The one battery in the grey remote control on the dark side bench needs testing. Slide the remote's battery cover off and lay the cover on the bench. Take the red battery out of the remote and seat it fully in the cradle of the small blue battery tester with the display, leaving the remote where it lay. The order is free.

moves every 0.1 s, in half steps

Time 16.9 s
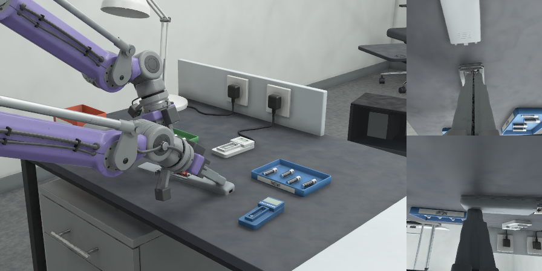C520 R509631535556560558428500569000e408560429 L485632555532592478557500582000e404525506

L499478509501498503520
L515462495501500503500
L527464487
L523480491
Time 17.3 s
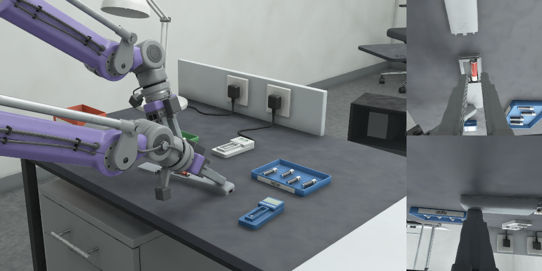C520 R509631535556560558428500569000e408560429 L487625554531593478557500582020e403522503

hold
hold
hold
hold
hold
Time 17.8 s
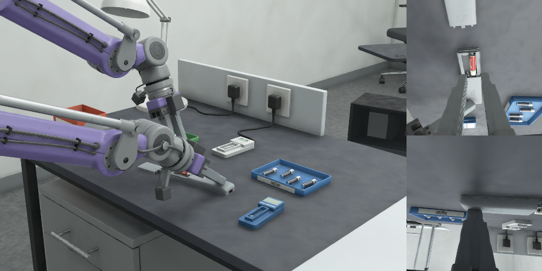C520 R509631535556560558428500569000e408559429 L488624554531593478557500582020e403522503

L498514503500500500491
L494526506
L494530506
L494530506
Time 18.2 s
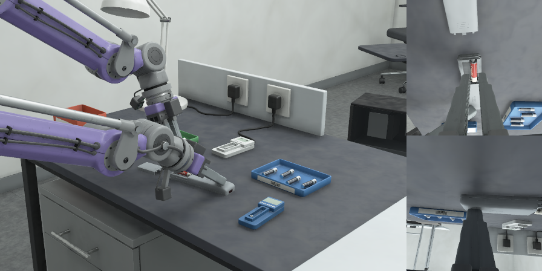C520 R509631535556560558428500570000e408559429 L486628554531593479557500582011e404523504

L497528505499500502495
L501528503
L503524502500500500497
L503520502
